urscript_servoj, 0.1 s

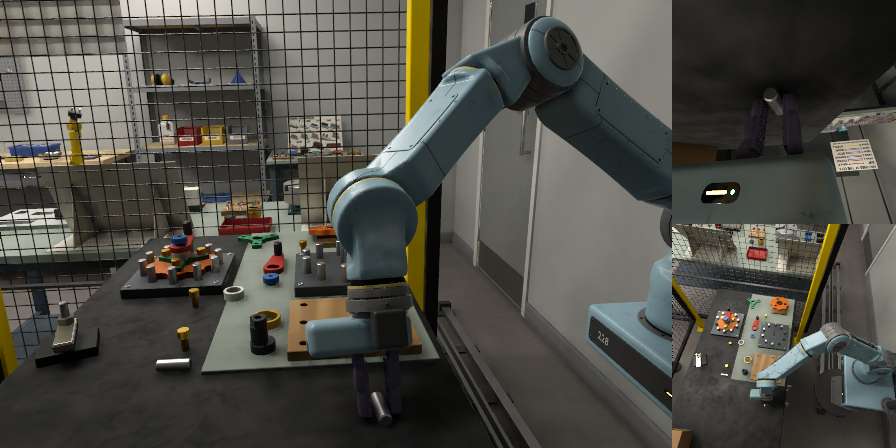R joints -2 49 30 82 -17 55 -88, 615 263 8, -4 36 -93, -99 -11 0, 19. Torso joints 588. Base. Camera 685 692 318, -5 -96 -27, -100 6 -3
servoj([-0.0334, 0.8494, 0.5195, 1.4361, -0.2948, 0.9632, -1.5407])
rq_move(189)
set_torso([0.588])
set_base([0.000, 0.000, 0.0000])

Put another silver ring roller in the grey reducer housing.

rq_move(255)
